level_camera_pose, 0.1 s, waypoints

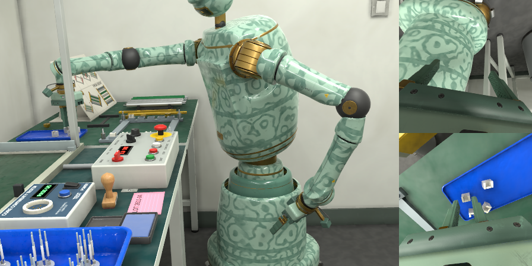R -504 353 1569, 0 100 0, -95 0 32, 28. L 263 680 1326, -39 77 50, -78 1 -63, 110. Base. Camera 1165, -1 25 97, 100 4 0
R374588642500600500405500532028 L566670582461577550422501437110 B500500500

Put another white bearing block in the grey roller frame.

R374593642499600500405499533029 L566670581
